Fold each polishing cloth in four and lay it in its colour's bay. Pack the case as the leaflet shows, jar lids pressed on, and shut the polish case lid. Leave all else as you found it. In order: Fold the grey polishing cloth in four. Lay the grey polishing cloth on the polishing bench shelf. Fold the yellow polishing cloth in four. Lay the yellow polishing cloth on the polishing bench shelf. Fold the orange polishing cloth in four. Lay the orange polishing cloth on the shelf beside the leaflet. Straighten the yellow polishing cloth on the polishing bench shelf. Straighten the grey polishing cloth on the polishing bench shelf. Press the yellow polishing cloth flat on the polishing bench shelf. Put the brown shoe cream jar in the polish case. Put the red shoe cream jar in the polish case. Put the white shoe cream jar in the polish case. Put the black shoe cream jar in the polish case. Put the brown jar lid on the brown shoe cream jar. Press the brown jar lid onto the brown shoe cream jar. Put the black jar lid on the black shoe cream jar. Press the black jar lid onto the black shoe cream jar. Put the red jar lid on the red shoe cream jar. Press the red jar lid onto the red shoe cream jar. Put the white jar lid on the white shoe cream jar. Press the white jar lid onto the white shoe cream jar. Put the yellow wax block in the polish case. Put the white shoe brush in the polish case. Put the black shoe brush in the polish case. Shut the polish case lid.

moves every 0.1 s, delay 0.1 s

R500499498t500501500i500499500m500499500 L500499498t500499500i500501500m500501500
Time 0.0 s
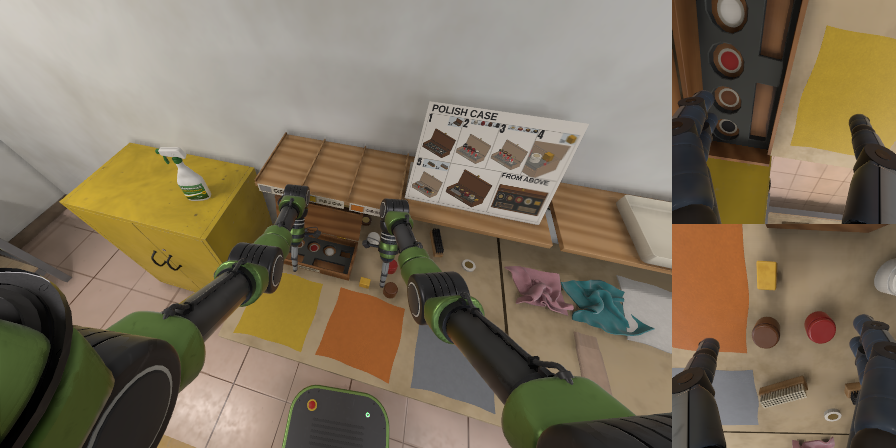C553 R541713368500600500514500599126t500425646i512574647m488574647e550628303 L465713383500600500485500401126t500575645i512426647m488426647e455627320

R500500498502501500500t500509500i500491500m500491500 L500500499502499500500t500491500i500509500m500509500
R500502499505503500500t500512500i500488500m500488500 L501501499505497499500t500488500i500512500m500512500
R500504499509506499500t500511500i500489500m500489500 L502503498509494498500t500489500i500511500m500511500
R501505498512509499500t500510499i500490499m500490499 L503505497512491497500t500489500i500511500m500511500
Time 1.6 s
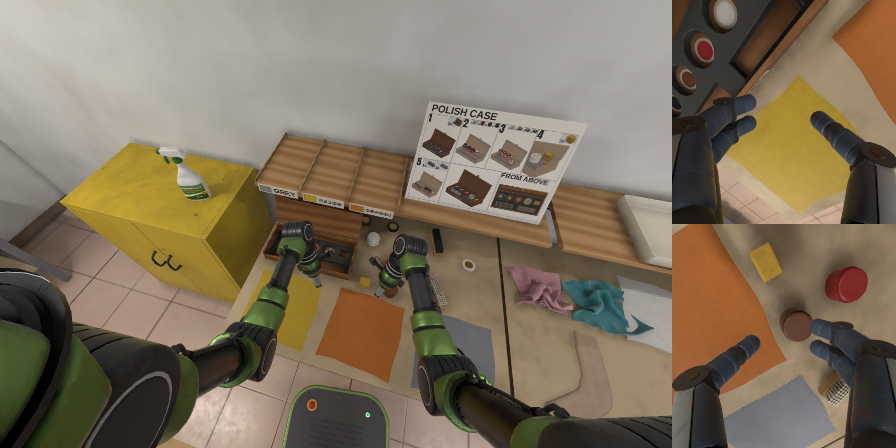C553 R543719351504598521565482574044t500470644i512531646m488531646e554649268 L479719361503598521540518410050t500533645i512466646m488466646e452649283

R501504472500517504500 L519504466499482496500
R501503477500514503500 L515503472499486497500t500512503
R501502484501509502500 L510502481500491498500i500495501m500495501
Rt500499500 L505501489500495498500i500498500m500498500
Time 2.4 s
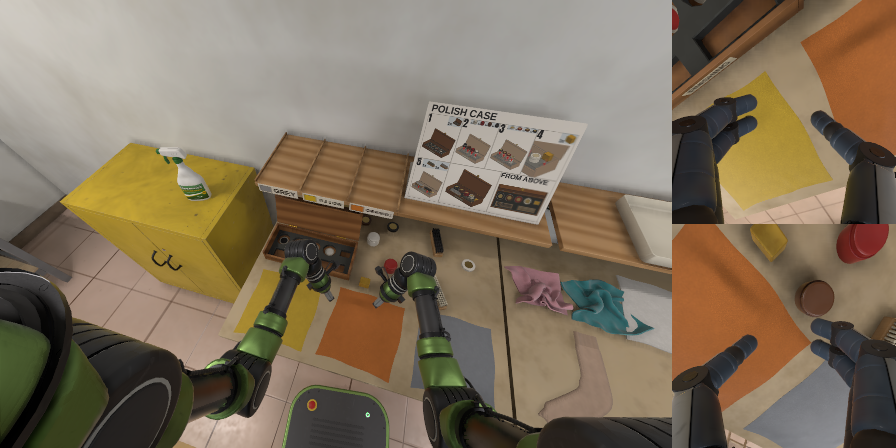C553 R543720342503598521580485558052t500465645i512534647m488534647e555653254 L486720350503598521560515421052t500536646i512466646m488466646e450653269

hold
hold
R500499498
L500499498
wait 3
B500499500
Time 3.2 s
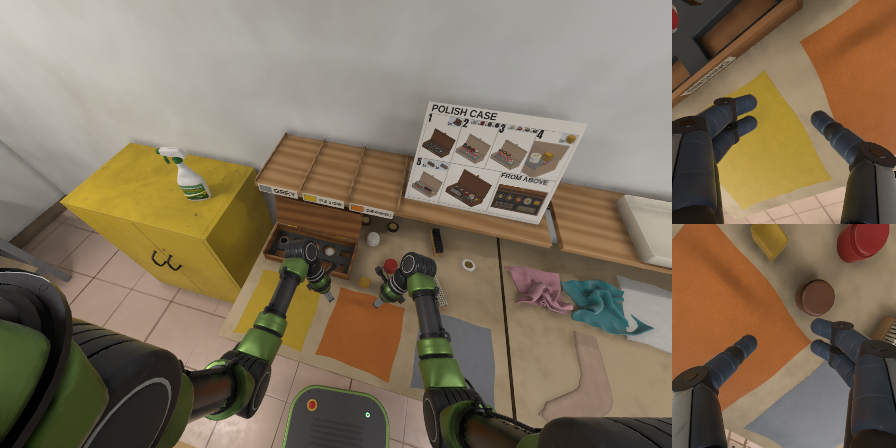C553 R543720341503598521580485558052t500465645i512534647m488534647e555653254 L486720349503598521560515421052t500536646i512466646m488466646e450653269

B500494499
B499485497
B498474494
R504500498 B497464492
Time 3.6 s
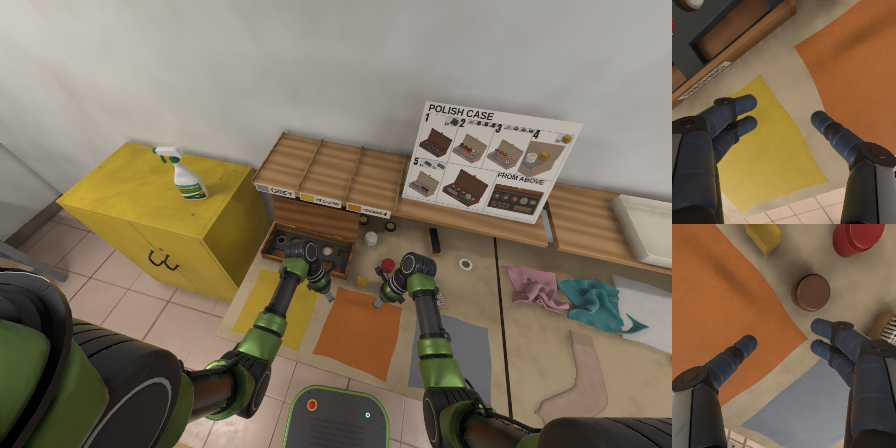C553 R546720341504598521580484558052t500465645i512534647m488534647e557653253 L489720349504598521560514421052t500536646i512466646m488466646e452653269

B497455490
B496448489
L501499499 B495444488
B495440487
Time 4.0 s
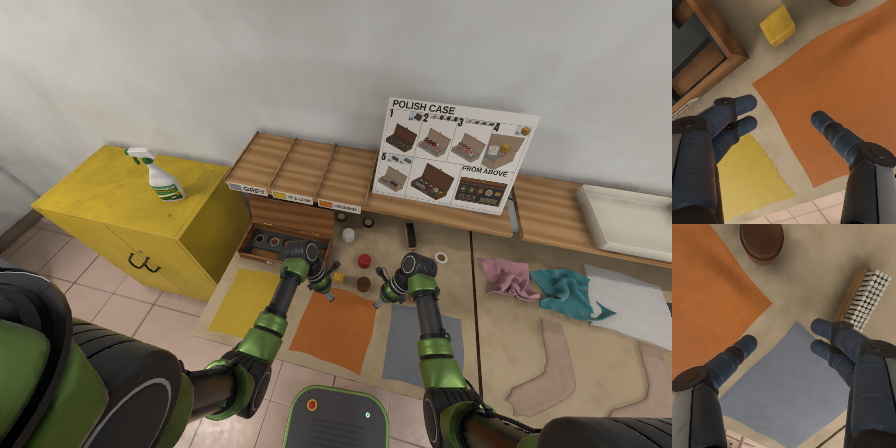C554 R549723336503598521580485559052t500465645i512534647m488534647e557655249 L491723344503598521560515421052t500536646i512466646m488466646e452655264

B495438487
B495438487
B495440487
B496443487
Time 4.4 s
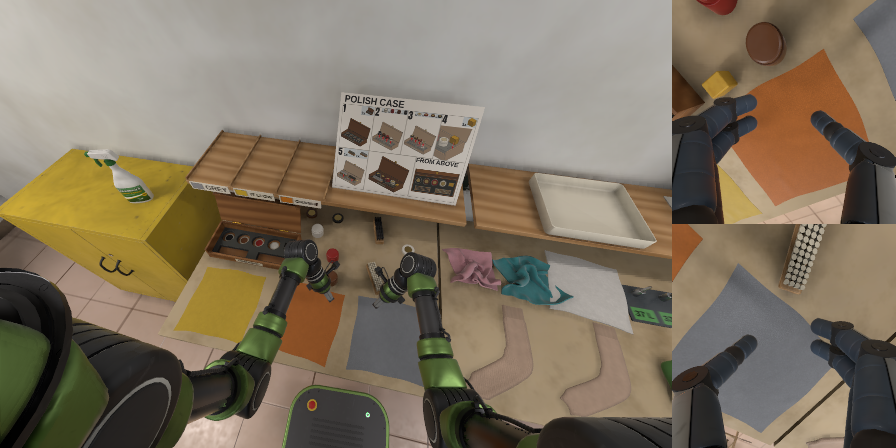C553 R553719337503598521580485558052t500465645i512534647m488534647e561652251 L496719346503598521560515421052t500536646i512466646m488466646e455652266

B496448488
B497455490
B498463492
B498472494
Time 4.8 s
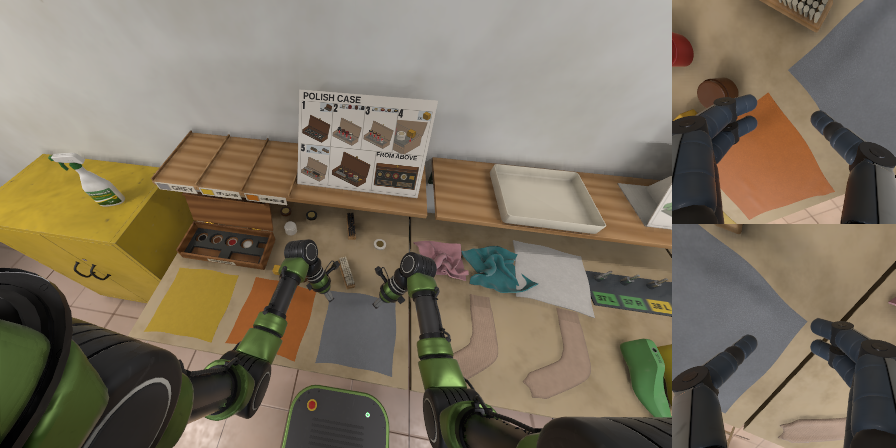C553 R543727342503598521580485558052t500465645i512534647m488534647e552659255 L486726351503598521559515421052t500536646i512466646m488466646e446659271

B498483496
B499493498
hold
hold
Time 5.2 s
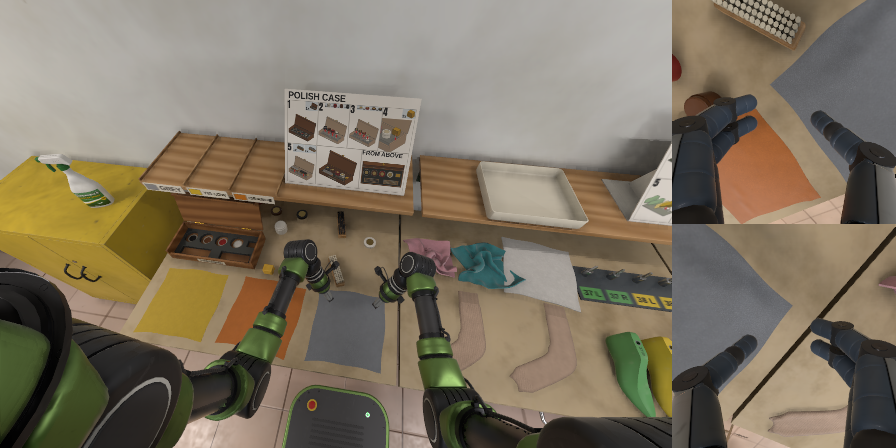C552 R543722341503598521580485559052t500465645i512534647m488534647e555655254 L486722349503598521560515422052t500536646i512466646m488466646e450655268

hold
hold
hold
R500505499499500500500t500503500i500496500m500496500 L503504499499500500500t500496500i500503500m500503500
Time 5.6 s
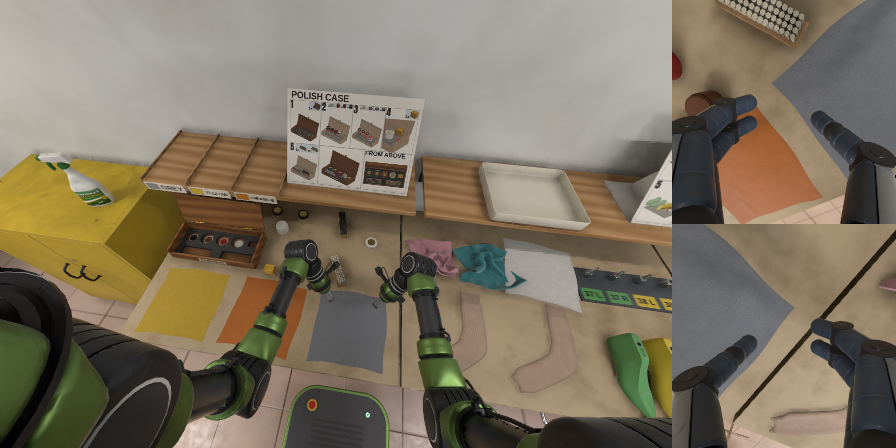C553 R541724339503598521580485558052t500465645i512534647m488534647e553656252 L484724347503598521560515421052t500536646i512466646m488466646e448656267

R497510501497500501500t500505500i500495500m500495500 L504509500497500501500t500495500i500505500m500505500
R493516503495500501500i500495500m500495500 L506516503495500501500t500495500
R491520505493500501500i500497499m500497499 L509521505493500501500t500496499i500502500m500502500
R492523505492500501500t500511498i500491498m500491498 L510524505492500501500t500489497i500508498m500508498
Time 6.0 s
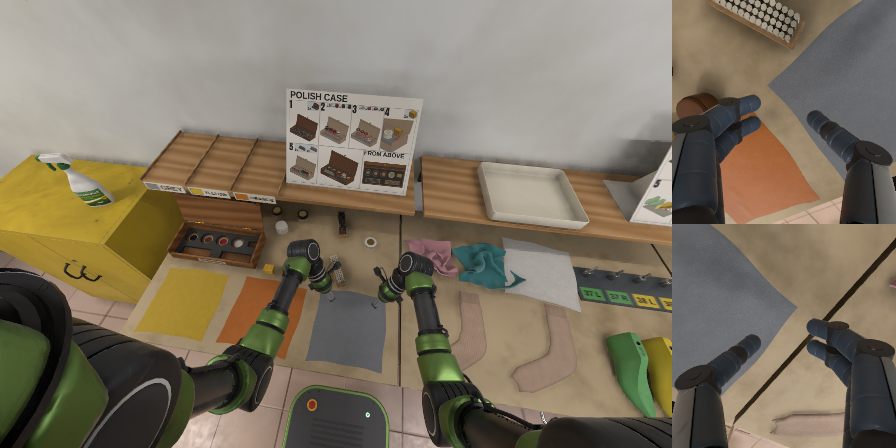C552 R544725341503598518580487559045t500468645i512530647m488530647e557654256 L489725349503598518560513421045t500531646i512469647m488469647e452654271

R493525503492500501500t500501500i500499500m500499500 L510526505492500501500t500496499i500503500m500503500
R494525502493500501500 L508526504493500501500t500492498i500507499m500507499
R495526502493500501500t500496501 L506526503493500501500t500505502i500498501m500498501
R496526501493501501500 L504526502493500501500
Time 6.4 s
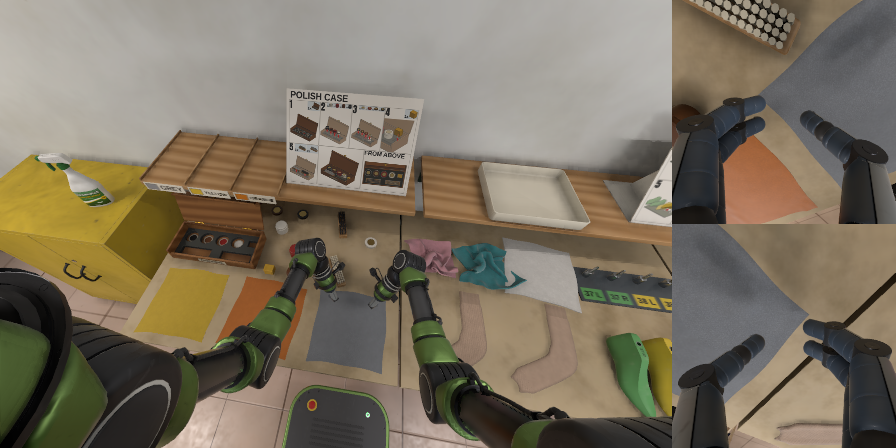C553 R542734342502600509580493560039t500471645i512527647m488527647e557652264 L492734351501600509560506420031t500524644i512475646m488475646e456652280

R497526500494501501500 L502526501493500501500
R498523500495500501500 L501522500
R499518499496500501500 L501517499496500500500t500501500i500499500m500499500
hold
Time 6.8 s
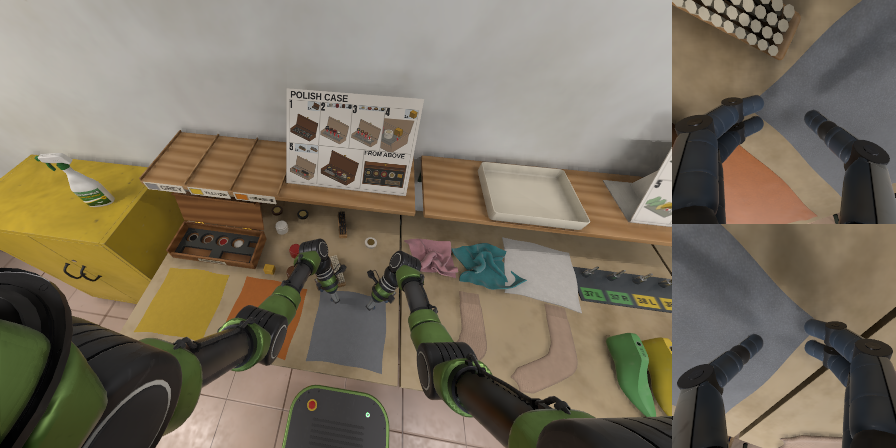C553 R540743343501600502580498560040t500471646i512528647m488528647e556649273 L493743351500600501560501420040t500529646i512472646m488472646e459648290

R500504498 L500504498
R500501498
hold
hold
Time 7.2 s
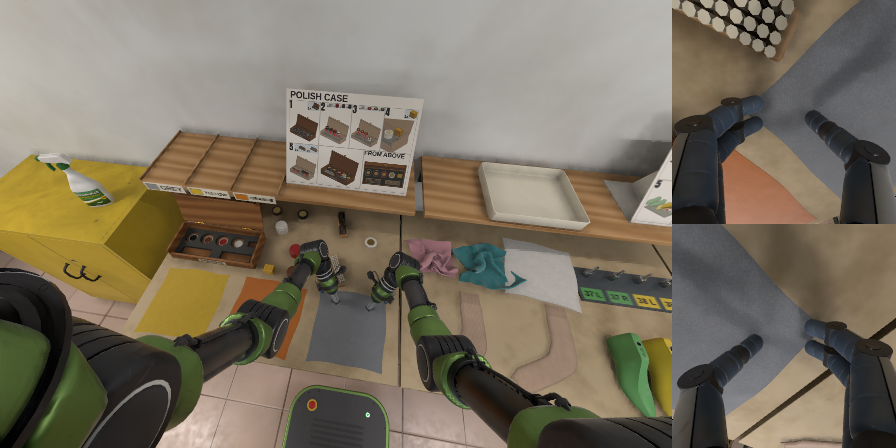C553 R540745342500600500580500560040t500471646i512528647m488528647e556648276 L493745351500600500560500420040t500529646i512472646m488472646e460647292

hold
hold
hold
R499500499 L500501499
R499501498 L500502498
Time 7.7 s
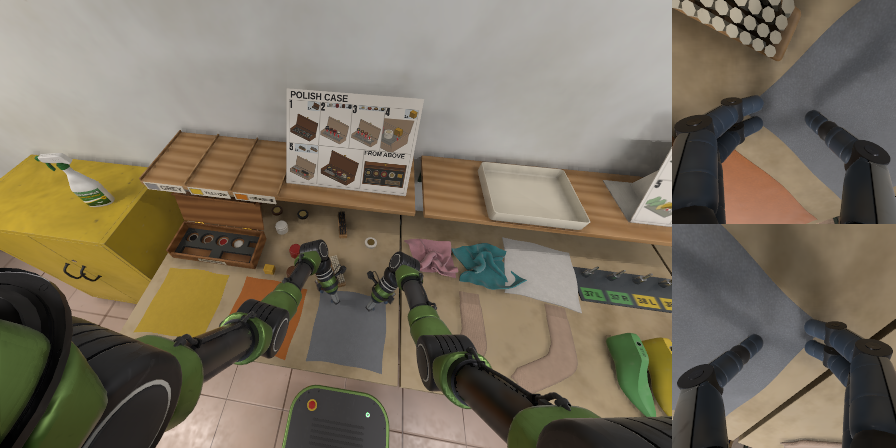C553 R540745342500600500580500560040t500471646i512528647m488528647e556648276 L493745351500600500560500420040t500529646i512472646m488472646e460647292

R499502498 L500504498
R499503498 L499504498
R499503499 L499504498
R499503499 L499503498
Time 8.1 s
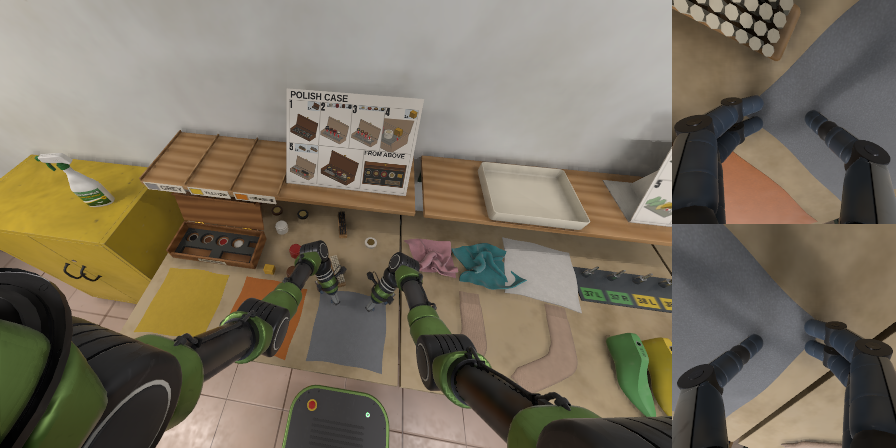C553 R540746342500600500580500560040t500471646i512528647m488528647e556648277 L493746351500600500560500420040t500529646i512472646m488472646e460646293

hold
hold
hold
R500500499 L500501498
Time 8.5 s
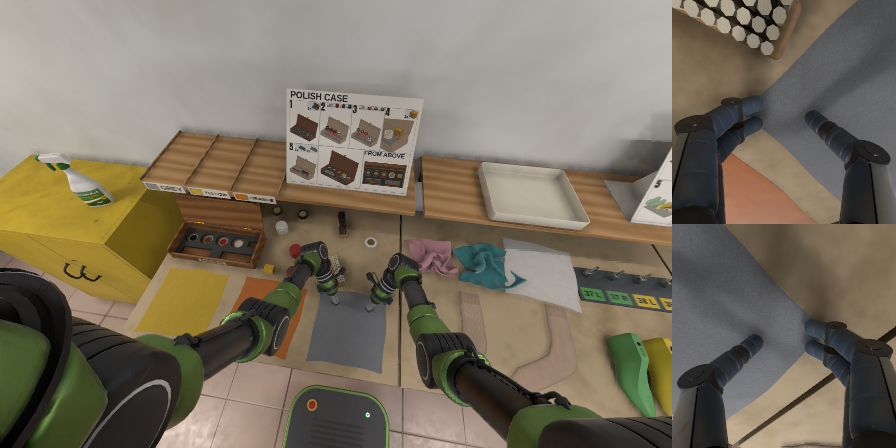C553 R540747342500600500580500560040t500471646i512528647m488528647e556647277 L493747350500600500560500420040t500529646i512472646m488472646e460646293

R500501499 L500502498
R500502499
Ri500501500 L499503498
R500503499m500501500
Lt500501500
hold
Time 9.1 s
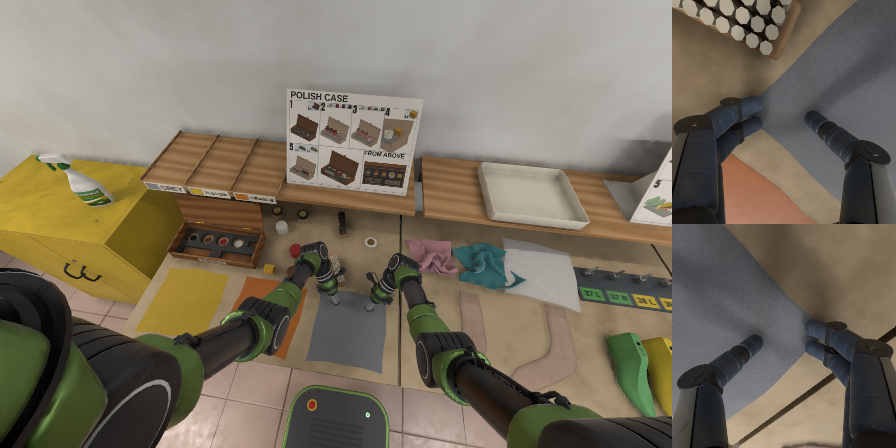C552 R540747342500600500580499560040t500471646i512528646m488528647e556647278 L493747351501600500560500420040t500529645i512472646m488472646e460646294

hold
R500502499t500504500i500497500m500497500 L500503499t500496500i500503501m500503501
R500501498t500505500i500496500m500496500 Li500504500m500504500
Lt500495500
Rt500505500i500496500m500496500 Lt500495500i500505500m500505500
Rt500505500i500496500m500496500 L499502498
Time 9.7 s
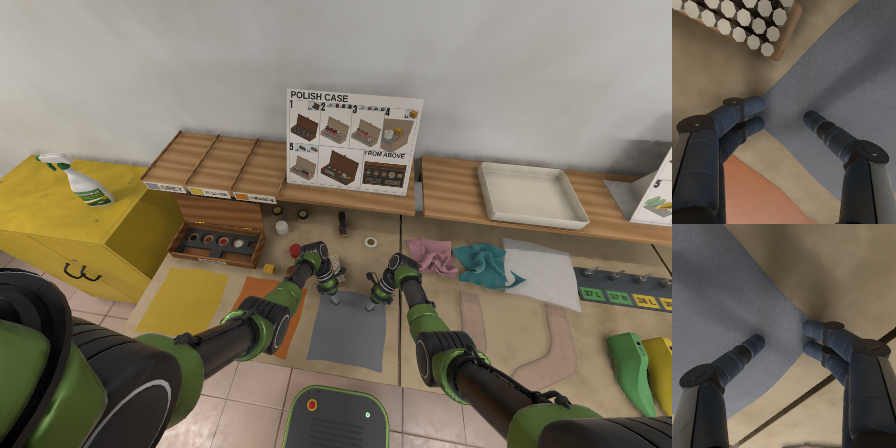C552 R540747343500600500580500560035t500473646i512525646m488525646e556647279 L493747351500600500560500420036t500528645i512474646m488474646e460646295

R501501499t500505500i500496500m500496500 Lt500501500i500504500m500504500
Rt500501499i500496500m500496500 Lt500501500i500504500m500504500
Ri500496500m500496500 Li500504500m500504500
Ri500496500m500496500 Li500504500m500504500
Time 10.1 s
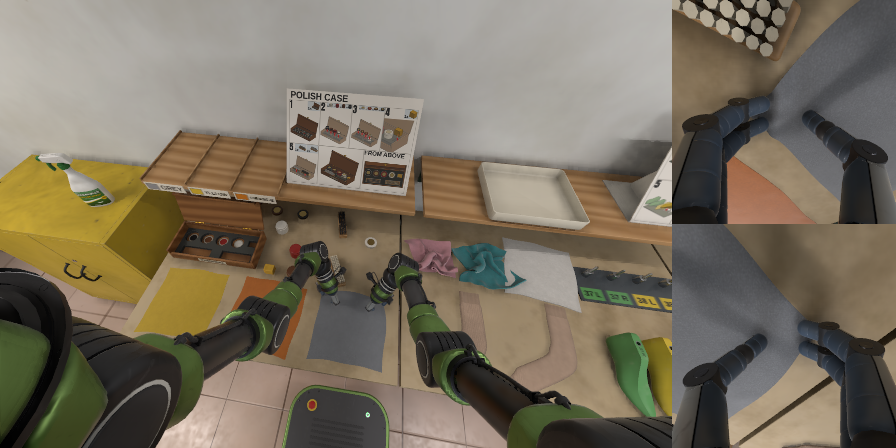C552 R540747342500600500580500560029t500475646i512521646m488521646e556647279 L493747351501600500560499420031t500527645i512479646m488478646e460646295

Ri500496500m500496500 Li500504500m500504500
Rt500499501i500496501m500496501 Li500504500m500504500
Ri500496501m500496501
Ri500496500m500496500 Li500504500m500504500
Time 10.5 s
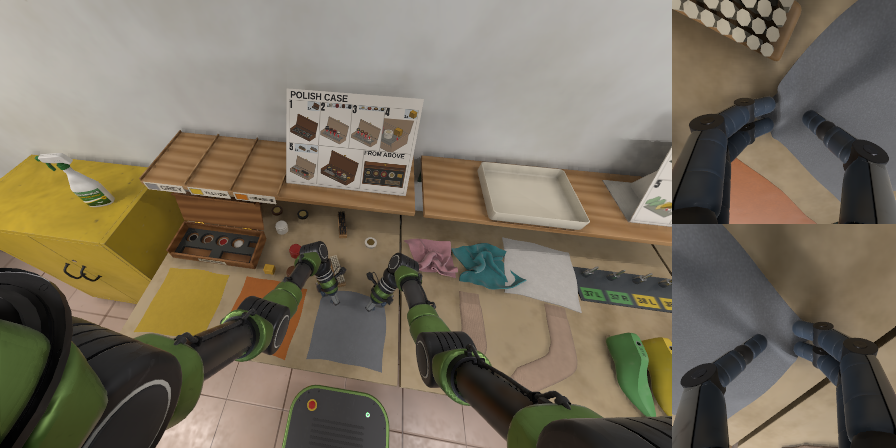C552 R540747342500600500580500560025t500475645i512517646m488517646e556647278 L493747351501600500560499420027t500527645i512483646m488483646e460646294

Ri500495500m500495500
Ri500495500m500495500 Li500503501m500504501
Rt500499500i500495500m500495500 Li500503501
Ri500495500m500495500 Li500504500m500504500
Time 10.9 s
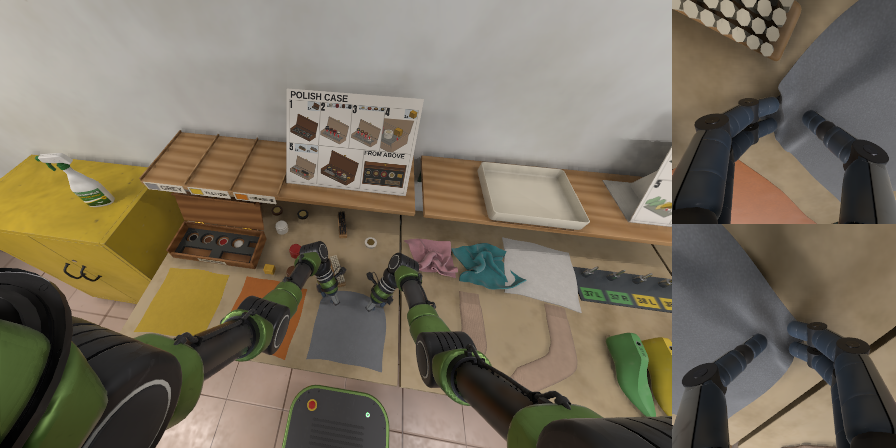C552 R540747342500600500580500560019t500475646i512511647m488511647e556647278 L493747351501600500560499420023t500527645i512487646m488487646e460646294

Ri500495500m500495500 Li500504500m500505500
Ri500495500m500495500 Li500504500
Ri500495500m500495500 Li500504500m500504500
Ri500495500m500495500 Li500504500m500504500
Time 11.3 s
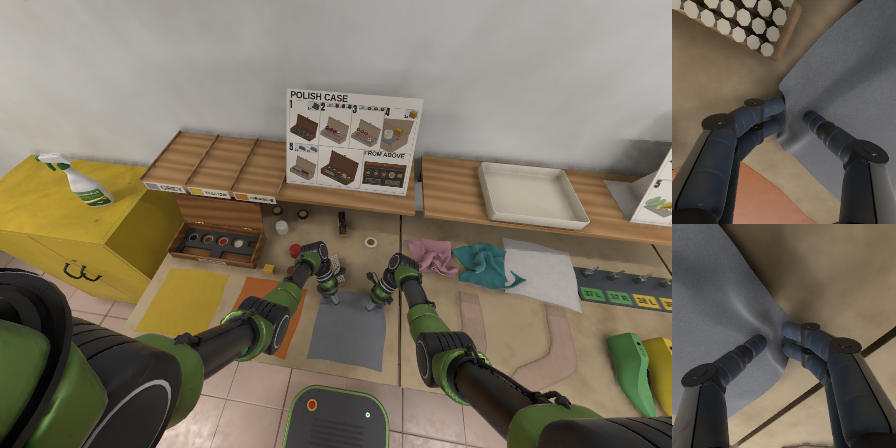C552 R540747342500600500580500560014t500474645i512506647m488505646e556647278 L493747351501600500560499420018t500527645i512492646m488492646e460646294

Ri500495500m500495500 Li500504500m500504500
Rt500503499i500499499m500499499 Li500504500m500504500
Rt500507498i500497498m500497498 Li500504500m500504500
R500501498t500509498i500496498m500496498 Li500504500m500504500
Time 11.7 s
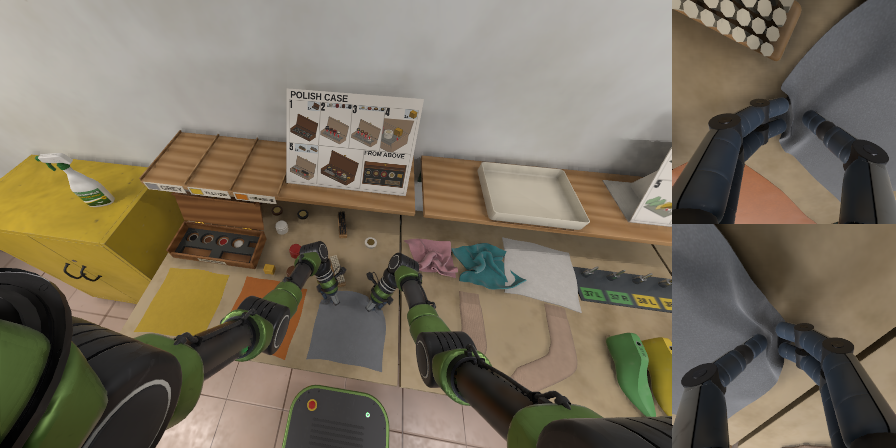C552 R540747342500600500580500560009t500475645i512501646m488501646e556647278 L493747351501600500560499420014t500527645i512496646m488496646e460646294

Lt500498500i500499500m500500499
Lt500494499i500502499m500502499
Rt500504499i500498499m500498499 Lt500491498i500503498m500503498
Li500504498
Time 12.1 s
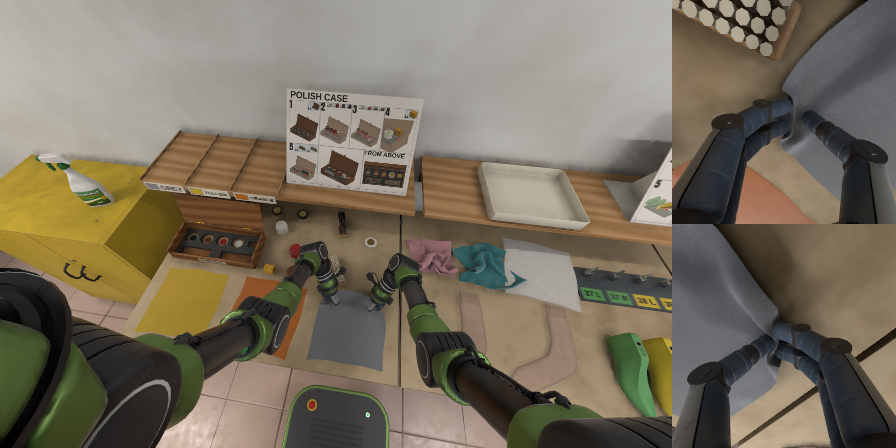C552 R540747342500600500580500560000t500482644i512498644m488498645e556647278 L493747351501600499560499420009t500525645i512498646m488499645e460646294

Lm500503499
hold
Ri500499500 Li500502500m500502500
hold
Rt500508498i500495498m500495498 Lt500492498i500505498m500505498
Rt500516493i500489494m500488494 L499500500t500483493i500511494m500511494
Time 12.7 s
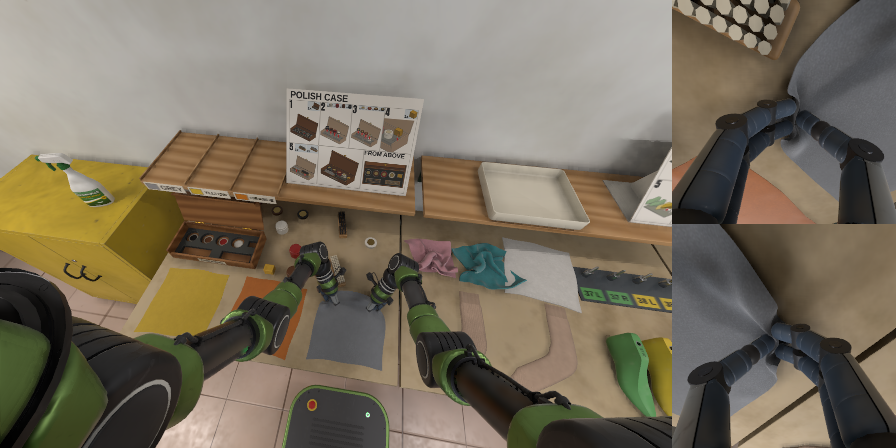C552 R540747342500600500580500560000t500483644i512497644m488498644e556647278 L493747350501600499560499420001t500520644i512503644m488503644e460646294

Rt500521490i500485491m500484491 Lt500478491i500514492m500514492
Lt500479491m500514492
Ri500486492 Li500513493
hold
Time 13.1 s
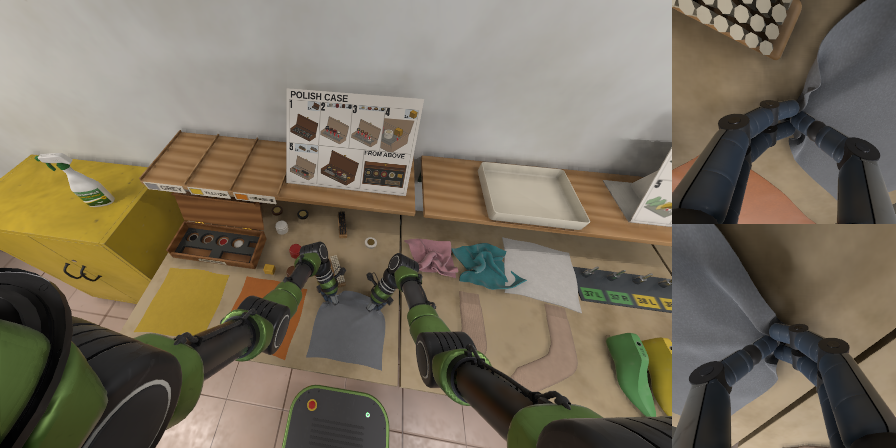C553 R540747342500600500580500560000t500485643i512495643m488496644e556647278 L493747350501600500560499420000t500516642i512505643m488505643e460646294

hold
Li500513492m500514492
L500499499
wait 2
R501496497501500500500 L500496498501500500500
R501492496 L499492497502500500500
R501487494503500500500 L498487494503501500500
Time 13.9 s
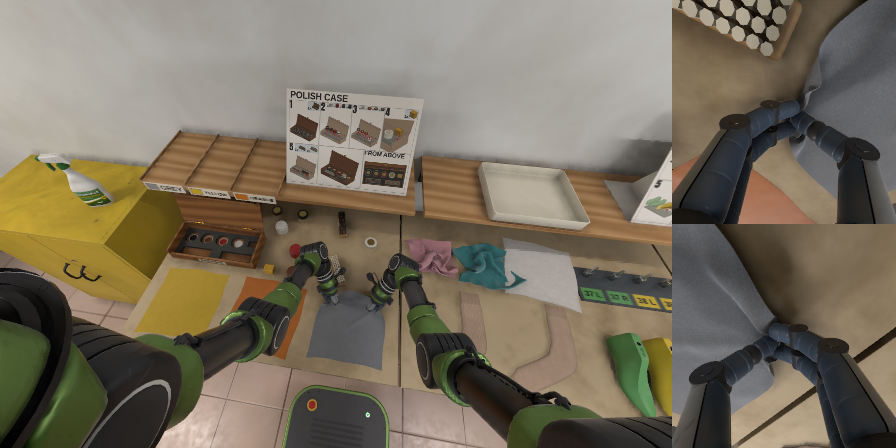C553 R540747342500600500580500560000t500485643i512495644m488496644e556647277 L493747350500600500560500420000t500516643i512506643m488506643e460646294

R500484493504499499500 L497483492503501500500
R500482491504499499500 L497481491504501500500
R500482490504499499500 L497481491505501499500
R499482488505499499500 L497482490505501499500
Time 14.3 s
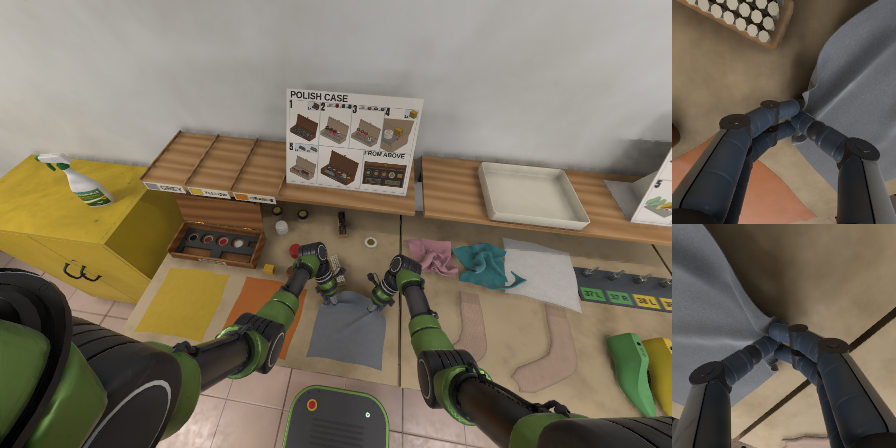C553 R540742340501600504580497560000t500485643i512495643m488496644e556650270 L492742349500600503559502419000t500516643i512506643m488506643e458650286

R499483488505499499500 L497483489505501499500
R498483488506498499500 L498483488505501500500
R498483488505498499500 L499484488505502500500
R498486489505498499500 L499486490505502500500
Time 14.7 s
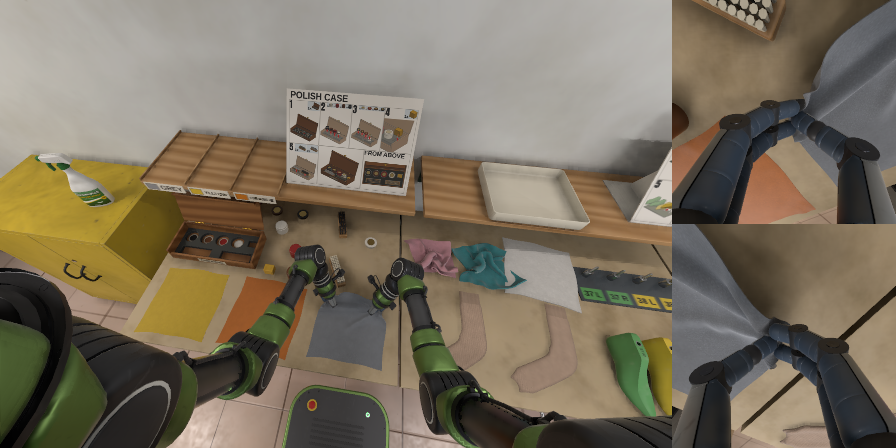C552 R540736337502599510579492561000t500485643i512495643m488496644e556653260 L491736346501600510558507419000t500516643i512506643m488506643e455653277

R499489491 L499489492
L499493495
R500497498501500500500 L499496497501500500500
R500499499
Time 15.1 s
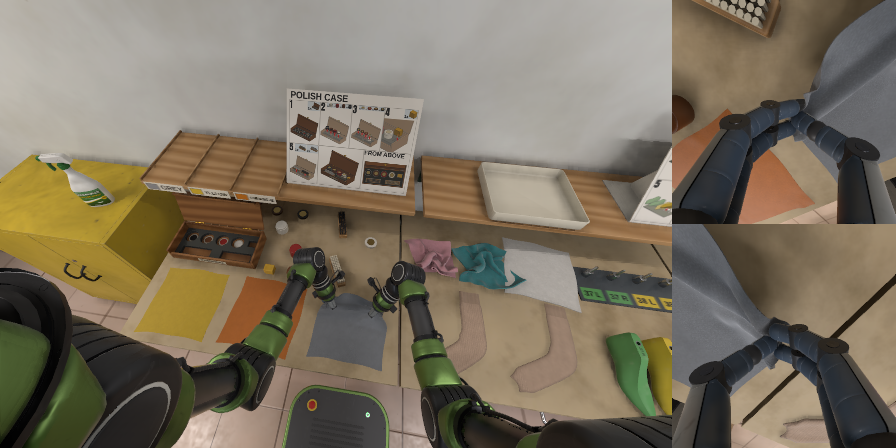C552 R540733335502599514578490562000t500485643i512495643m488496644e556655255 L491733344502599513557510418000t500516643i512506643m488506643e454654272

hold
hold
hold
hold
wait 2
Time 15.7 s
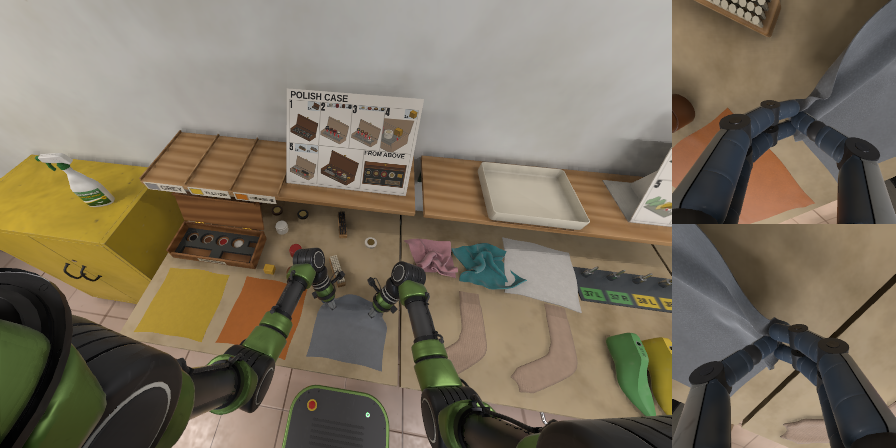C552 R540733334502599514578490562000t500485643i512495643m488496644e556655254 L491733343502599514557510418000t500516643i512506643m488506643e453654270

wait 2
R499497496503500500500 L499498496503500499500
R498494492505499499500 L499496491506501499500
R497492487508499499500 L497493486509501499500
R496489484511499498500 L496490481511501499500
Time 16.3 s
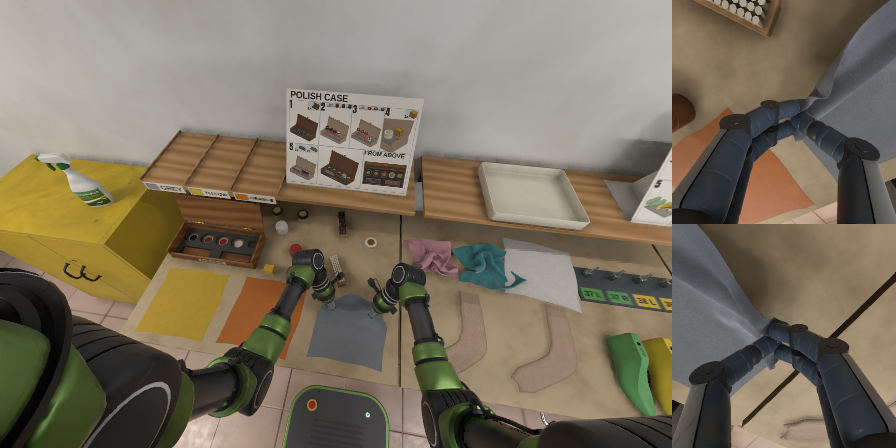C553 R540732333502599516578488562000t500485643i512495643m488496644e556655251 L491732342502599516557512419000t500516643i512506643m488506643e453655268

R496489482512499498500 L496489479512501498500
R496490482513499498500 L496489478513501498500i500513492
R496491482513499498500 L497491478513501498500
R496493481513499497500 L497492478513502499500
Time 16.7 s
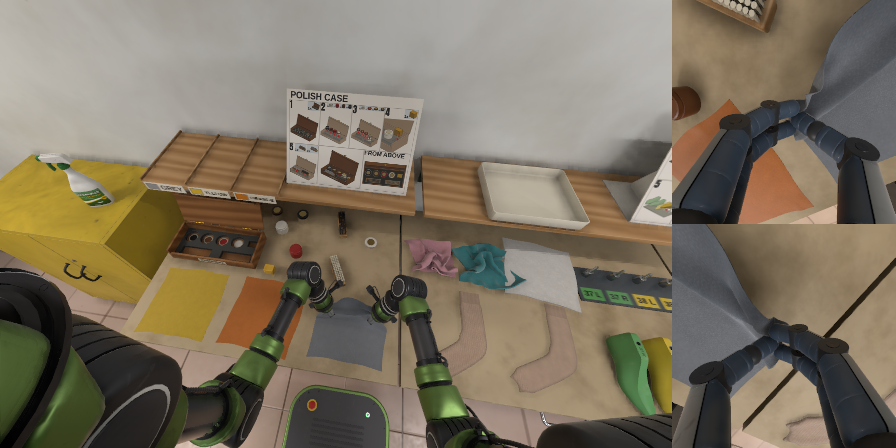C552 R539729329504596528577479561000t500485643i512495643m488496644e557656240 L490729337504596528556521420000t500516643i512506643m488506643e448656256

R497494480513498497500 L497494478513502499500t500481491
R496495479513498497500 L497496478513502499500
R497497478513498497500 L496498478513502499500
R497499478513498497500 L496500478513502499500
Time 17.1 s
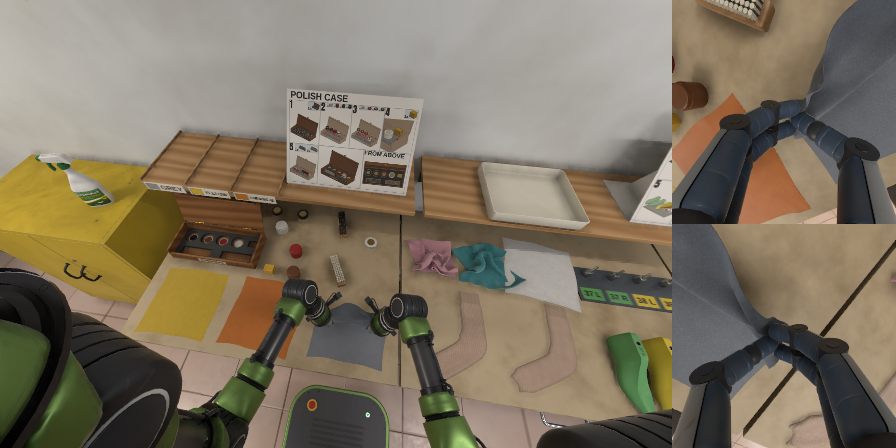C552 R537727323506591541575468558000t500485643i512495643m488496644e559655226 L489727331506591542555532423000t500516643i512506643m488506643e443655243

R497502478513498497500 L496502479513502499500
R497503478513498497500 L496503479514502499500
R497505478513498497500 L496505479514502499500
R496506479513498498500 L496506478513502499500
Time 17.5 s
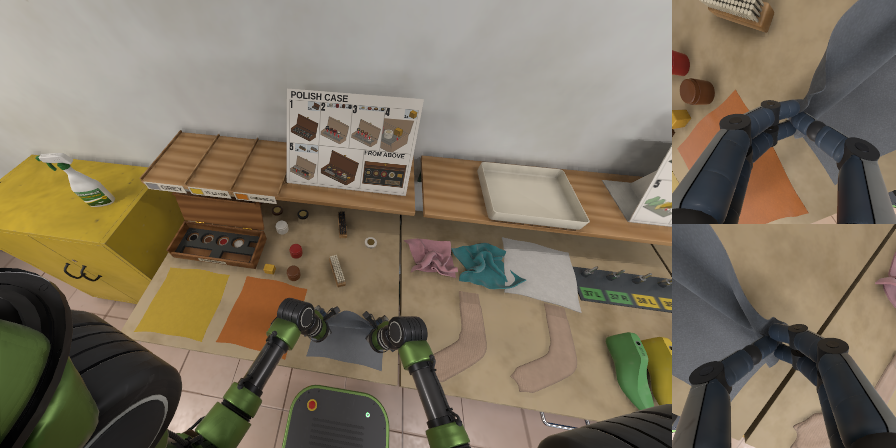C552 R537727317508584554572458554000t500485643i512495643m488496644e562653215 L488727325508584554554542427000t500516643i512506643m488506643e437653232

R496507479513498497500 L497507479513502499500
R496508479513499497500 L497508479513502499500
R497510479513499497500 L497510479513501499500
R497512480513498497500 L497512478513501499500
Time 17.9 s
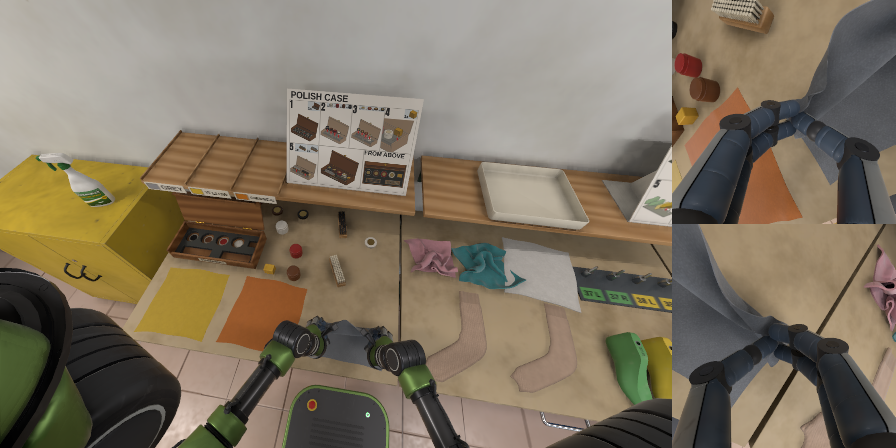C552 R536729312510576564570449550000t500485643i512495643m488496644e568649206 L487729319509576564553551432000t500516643i512506643m488506643e429649225

R498513480513498497500 L497514479513501500500
R498514481513498496500 L497516480513502500500
R499516481512498496500 L496518481513502500500
R498517482512498497500 L497518482513502500500
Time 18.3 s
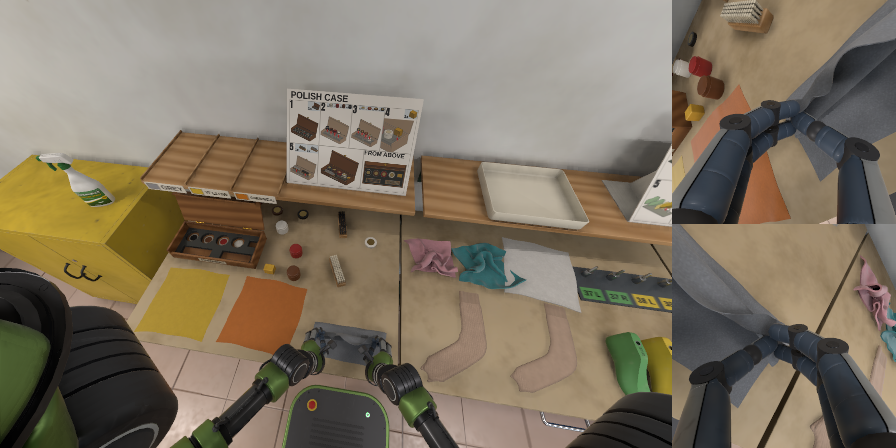C552 R535733305512564576567439542000t500485643i512495643m488496644e577647203 L486734312510565576552561441000t500516643i512506643m488506643e420646224

R498519483512499497500 L496519482513502500500
R497520483512499497500 L497519483512502499500
R497518486510499498500 L498516485510502499500
R497514489508498499500 L499513489508501499500
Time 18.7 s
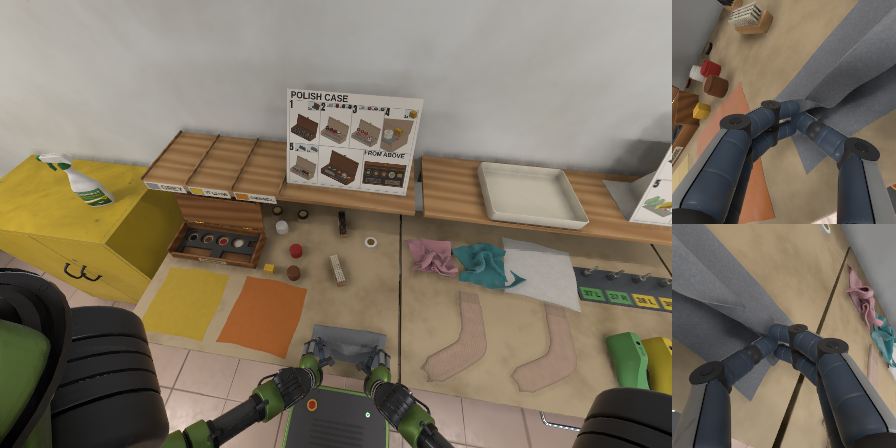C552 R534739300513553584563430534000t500485643i512495643m488496644e586646209 L485739307511553584551570449000t500516643i512506643m488506643e412646231

L500508493
R499504496
hold
hold
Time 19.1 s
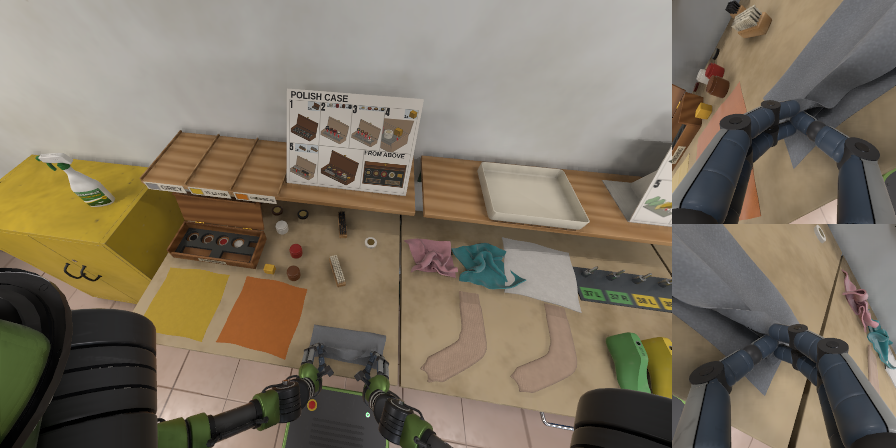C552 R534742297512547587562428530000t500485643i512495643m488496644e590647214 L485743304512547587551573454000t500516643i512506643m488506643e409646238

hold
hold
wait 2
R500500501
L499500501
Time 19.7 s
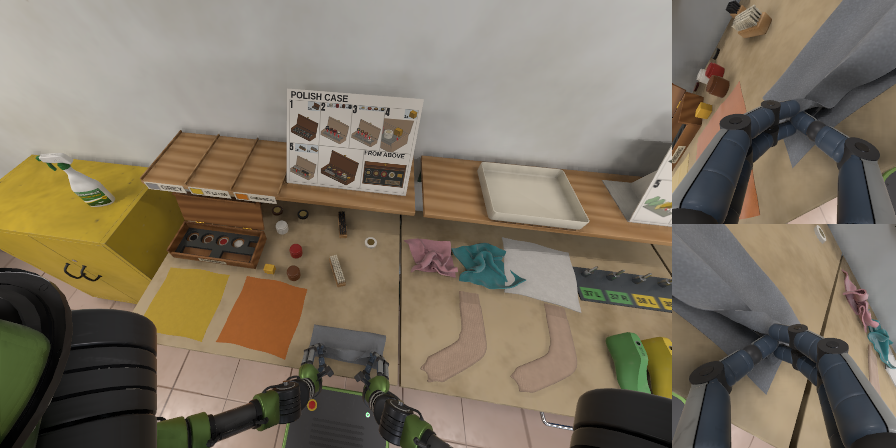C552 R534743297512547588562428530000t500485643i512495643m488496644e590647215 L485743304512547587551573454000t500516643i512506643m488506643e409646239

R500500501
hold
hold
hold
